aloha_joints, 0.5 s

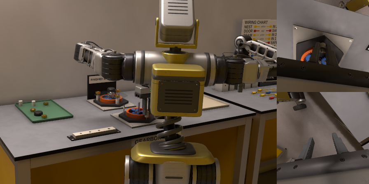R joints 92 82 -75 126 -79 103 -45, 319 -330 1021, 0 0 -100, 100 0 0, 50. L joints 92 31 -100 132 85 -82 132, 282 77 905, 1 0 -100, -52 86 0, 17. Torso joints 397. Base. Camera -1325 172 1409, 97 -3 -25, -2 -100 4
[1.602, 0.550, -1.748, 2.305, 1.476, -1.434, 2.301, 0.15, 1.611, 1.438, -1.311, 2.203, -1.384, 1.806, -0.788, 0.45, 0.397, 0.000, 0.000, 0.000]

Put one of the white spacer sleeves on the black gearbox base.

[1.578, 0.548, -1.770, 2.298, 1.438, -1.421, 2.301, 0.00, 1.611, 1.438, -1.311, 2.202, -1.384, 1.806, -0.788, 0.45, 0.397, 0.000, 0.000, 0.000]
